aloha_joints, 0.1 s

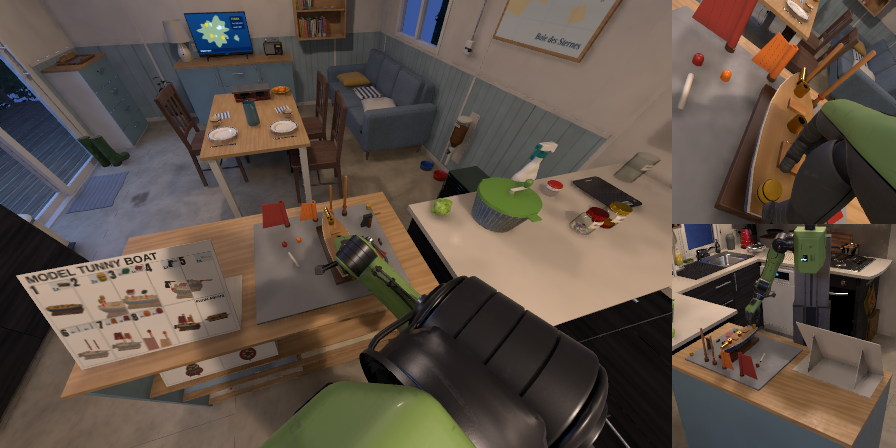R joints -9 24 135 -96 36, 386 -281 137, -4 -5 -100, 89 -46 -1, 20, tips 15 22 124, 15 71 125, 6 43 74, -10 40 66. Torso joints 877. Base. Head -37 49. Camera 112 -47 730, 53 -39 -75, -60 -80 0
[-0.163, 0.421, 2.351, -1.679, 0.637, 0.21, 0.015, 0.022, 0.124, 0.015, 0.071, 0.125, 0.006, 0.043, 0.074, -0.010, 0.040, 0.066, 0.877, 0.000, 0.000, 0.000, -0.643, 0.852]

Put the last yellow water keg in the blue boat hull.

[-0.138, 0.425, 2.375, -1.731, 0.641, 0.21, 0.015, 0.022, 0.124, 0.015, 0.071, 0.125, 0.006, 0.044, 0.074, -0.010, 0.040, 0.066, 0.877, 0.000, 0.000, 0.000, -0.641, 0.853]
